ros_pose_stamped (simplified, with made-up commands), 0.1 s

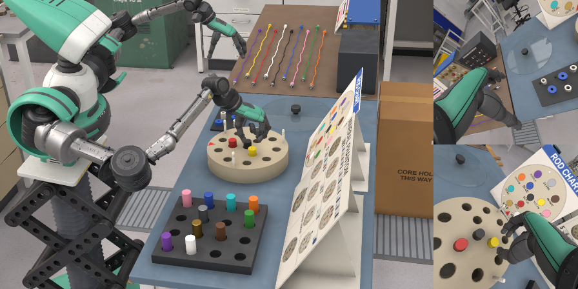R 585 13 109, 0 0 -100, 89 46 0, 30, tips 15 24 124, 23 70 126, 7 70 125, -10 39 62, -21 39 57. L 429 445 181, 0 0 -100, -99 -13 0, 96, tips 15 12 123, 21 -106 124, 4 -106 125, -13 -107 122, -28 -104 102. Base. Camera 849 -1539 1039, -20 83 -52, 98 20 -5
right_pose: {position: {x: 0.5853, y: 0.0134, z: 0.1087}, orientation: {x: 0.520, y: 0.854, z: 0.001, w: 0.000}}
right_gripper: {position: 0.0302}
right_thumb: {thumb_x: 0.0151, thumb_y: 0.0243, thumb_z: 0.1241}
right_index: {index_x: 0.0232, index_y: 0.0695, index_z: 0.1255}
right_middle: {middle_x: 0.0065, middle_y: 0.0695, middle_z: 0.1253}
right_ring: {ring_x: -0.0098, ring_y: 0.0395, ring_z: 0.0621}
right_little: {little_x: -0.0214, little_y: 0.0392, little_z: 0.0567}
left_pose: {position: {x: 0.4295, y: 0.4447, z: 0.1815}, orientation: {x: 0.752, y: -0.659, z: 0.000, w: 0.001}}
left_gripper: {position: 0.0960}
left_thumb: {thumb_x: 0.0150, thumb_y: 0.0120, thumb_z: 0.1231}
left_index: {index_x: 0.0211, index_y: -0.1057, index_z: 0.1242}
left_middle: {middle_x: 0.0040, middle_y: -0.1062, middle_z: 0.1253}
left_ring: {ring_x: -0.0125, ring_y: -0.1069, ring_z: 0.1215}
left_little: {little_x: -0.0281, little_y: -0.1044, little_z: 0.1022}
base: {forward: 0.0000, left: 0.0000, turn_left: 0.000}

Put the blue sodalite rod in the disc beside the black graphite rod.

right_pose: {position: {x: 0.5687, y: -0.0302, z: 0.1313}, orientation: {x: 0.542, y: 0.840, z: -0.001, w: -0.004}}
right_gripper: {position: 0.0334}
right_thumb: {thumb_x: 0.0152, thumb_y: 0.0229, thumb_z: 0.1242}
right_index: {index_x: 0.0232, index_y: 0.0715, index_z: 0.1255}
right_middle: {middle_x: 0.0065, middle_y: 0.0715, middle_z: 0.1253}
right_ring: {ring_x: -0.0099, ring_y: 0.0393, ring_z: 0.0643}
right_little: {little_x: -0.0215, little_y: 0.0393, little_z: 0.0584}
left_pose: {position: {x: 0.4293, y: 0.4445, z: 0.1816}, orientation: {x: 0.753, y: -0.659, z: 0.000, w: 0.001}}
base: {forward: 0.0000, left: 0.0002, turn_left: 0.000}
